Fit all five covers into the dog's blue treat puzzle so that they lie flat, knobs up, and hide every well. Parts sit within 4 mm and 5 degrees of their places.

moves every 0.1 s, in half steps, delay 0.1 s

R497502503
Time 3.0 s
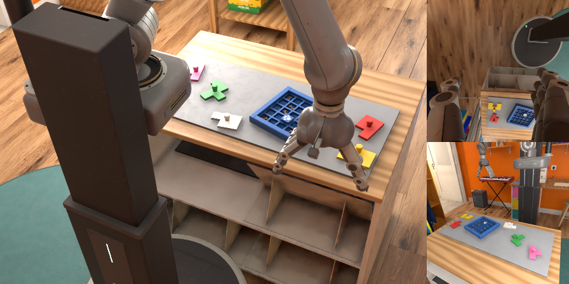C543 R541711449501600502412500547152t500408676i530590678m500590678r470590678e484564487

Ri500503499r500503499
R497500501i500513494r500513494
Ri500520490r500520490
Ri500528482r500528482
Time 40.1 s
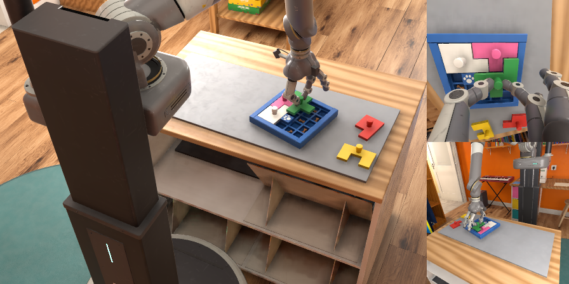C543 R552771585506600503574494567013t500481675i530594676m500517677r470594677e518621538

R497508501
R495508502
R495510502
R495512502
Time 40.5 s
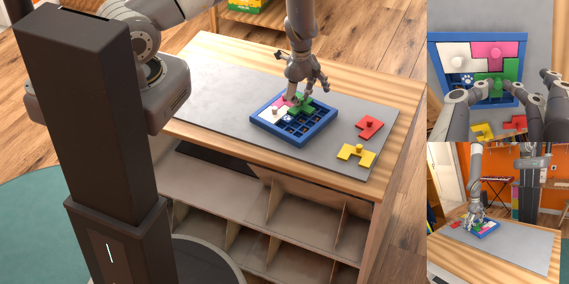C543 R553772585506600503574494567013t500481675i530594676m500517677r470594677e518622538

R497512503
R497510501
R497506501
hold
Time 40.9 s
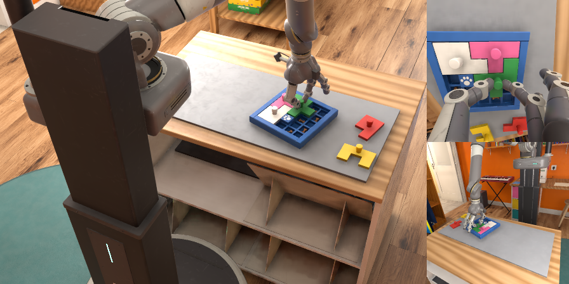C543 R553774585506600503574494567013t500481675i530594676m500517677r470594677e518624538

hold
R495504502
Rt500513495m500480492
R493506501t500505499m500493498
R495506502t500499500m500501500
R496506500t500498500m500502500
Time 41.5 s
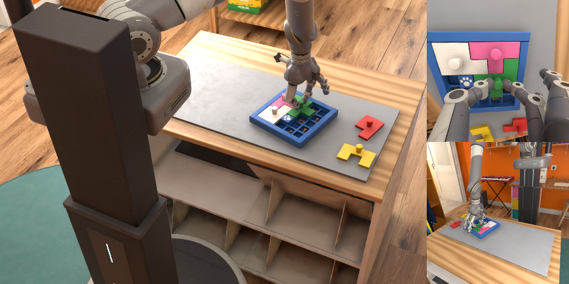C543 R552774586506600503574494567016t500479676i530594676m500519678r470594677e518624538

R496504500t500497499m500503499
Rt500496500m500504500
R496500500t500489500i500514493m500510500r500515492
R494482499i500517491r500522487
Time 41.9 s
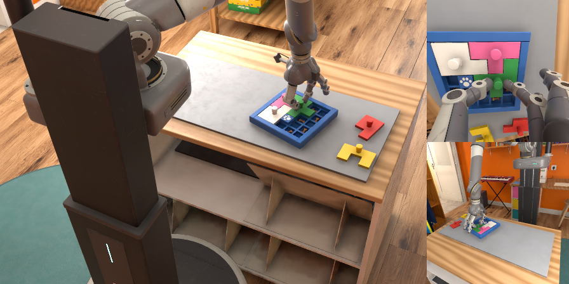C543 R552774585506600503574494567029t500473676i530600673m500525678r470601673e518624538

R499464497500498500500t500493500i500521488r500523486
R523456489498486499500i500515490r500516489
R549462476496474498500i500512491r500510492
R569478470497468497500i500509493r500505495
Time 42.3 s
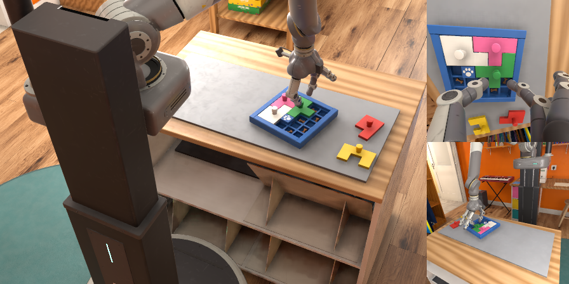C543 R558765583507600503566494575038t500468676i530618662m500530678r470621660e519618532

R572492469499464497500r500503497e547548412
R575498471498462499500r500505496e546562415
R578500470497464497500i500501499r500503497e539566425
R575500471498464495500r500504496e531564437
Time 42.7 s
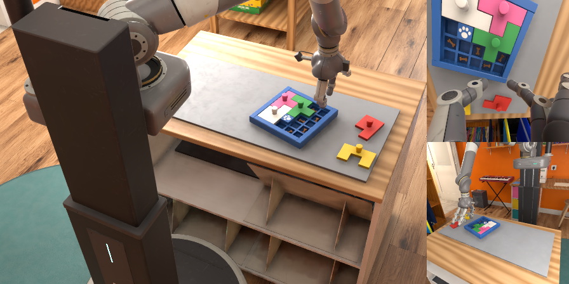C543 R576764576507600503542494590038t500468676i530624657m500530678r470623658e525624520

R573498470498464495500
R573498470500462496500
R572504469499462497500
R568510472500466496500
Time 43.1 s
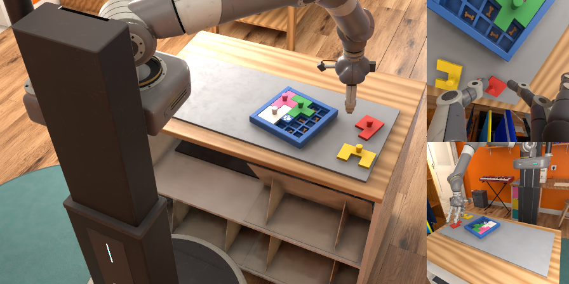C543 R593764569508600505515494599038t500468676i530624657m500530678r470625657e528632513

R560516475500470496500
R542526482500478496500
R525534489499486497500
R509524495499494497500
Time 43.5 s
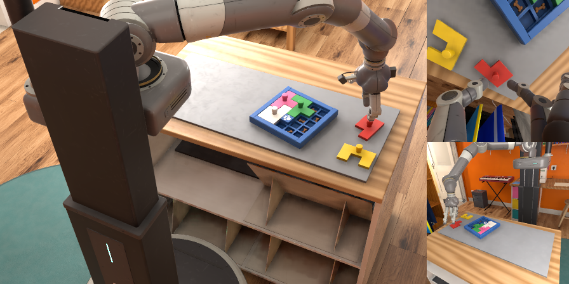C543 R604770564508599506496494600038t500468676i530624657m500530678r470625657e530643511

hold
hold
hold
hold
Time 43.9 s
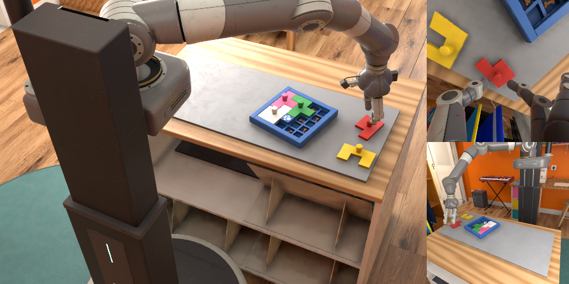C543 R604770564509599506497494600038t500468676i530624657m500530678r470625657e530644511

hold
R497498503
R498498504
hold
hold
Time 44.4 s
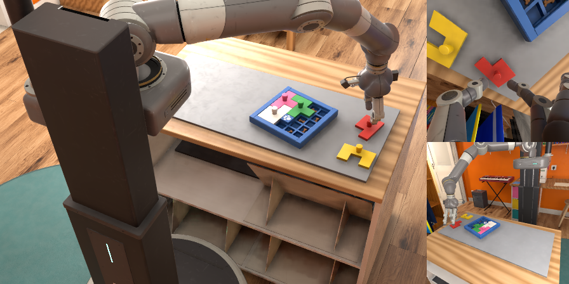C543 R605770564509599506497494600038t500468676i530624657m500530678r470625657e530644511

hold
R493514501
R494530499
R493534501
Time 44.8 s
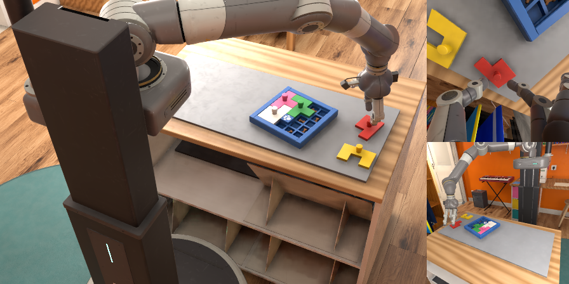C543 R604773564509599506497494600038t500468676i530624657m500530678r470625657e530647512

R495526502t500504500m500497500
R493518501m500496500
R495512502t500505500m500496500
Rt500504500m500496500
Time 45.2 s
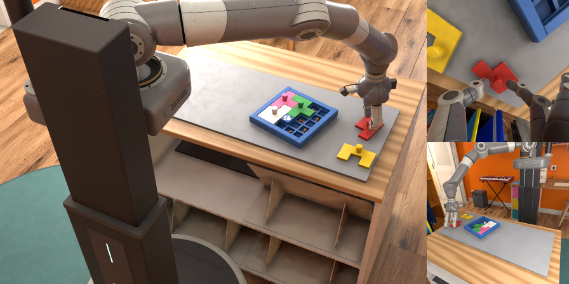C543 R605778564509599506497494600032t500472676i530624657m500527678r470625657e529651513

R493502501t500504500m500496500
Rt500504500m500496500
Rt500504500m500496500
Rt500504500m500496500
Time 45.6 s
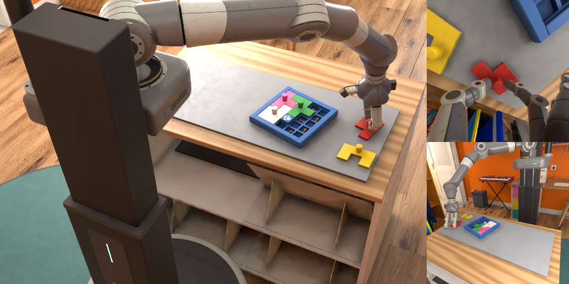C543 R605779564509599506497494600023t500476676i530624657m500522678r470625657e529651513

Rt500504500m500496500
Rt500504500m500496500
Rt500504500m500496500
Rt500502499m500496498r500499501
Rt500509496i500495505m500485494r500495505
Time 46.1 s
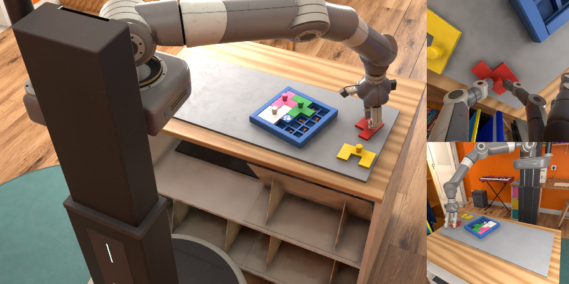C543 R605779564509599506497494600016t500479676i530624657m500519678r470625657e529651513

R495494502t500516493i500493506m500475489r500493506
R495488502t500518492i500493506m500473487r500493506
R493476501i500492506r500492506
R493466501i500492506m500474488r500492506
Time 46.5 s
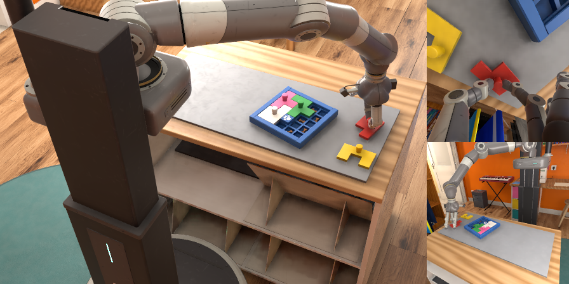C543 R605777564509599506497494600013t500481675i530618663m500517677r470618663e530649513

R497454503i500492506r500492506e501512487
R495452506i500492505r500492505e501514483
R496470505i500492505r500492505e504526491
Ri500493504r500492505
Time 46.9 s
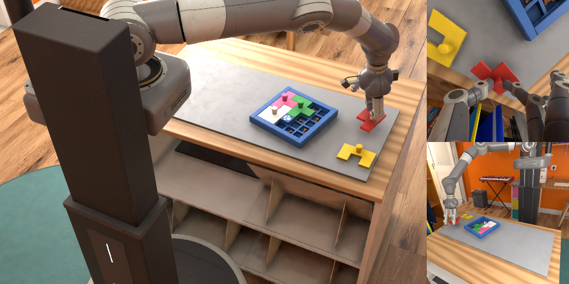C543 R605768564510599507496494600013t500481675i530608670m500517677r470608669e530643510

Ri500493504r500492504
hold
Ri500495503r500496502
Ri500496502r500495502
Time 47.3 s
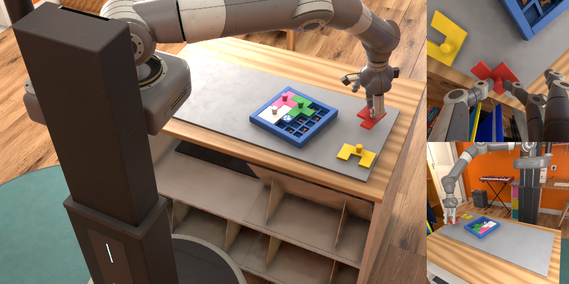C543 R605768564509599506497494600013t500481675i530601674m500517677r470599674e530643510

hold
R494498499
hold
Ri500499500
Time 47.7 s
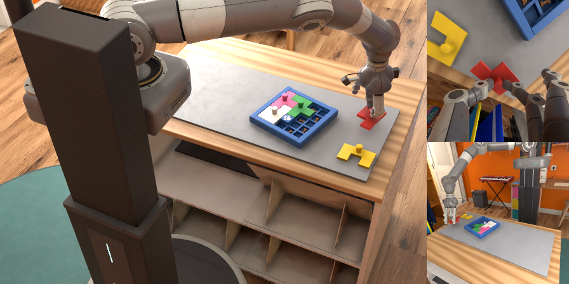C543 R605768564509599506497494600013t500481675i530597676m500517677r470595676e530643510

hold
hold
R477482502501512498500i500498501
R455470501501528498500
R435472503499544497500e495458511
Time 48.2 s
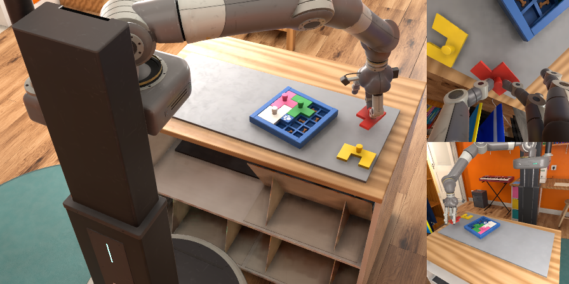C543 R602765564510599506504493600013t500481675i530596676m500517677r470595676e529635509

R417484503498554499500e484446539
R408492504498560499500e477448555
R405498500498564499500e476462553
R405502496497566501500e479476541
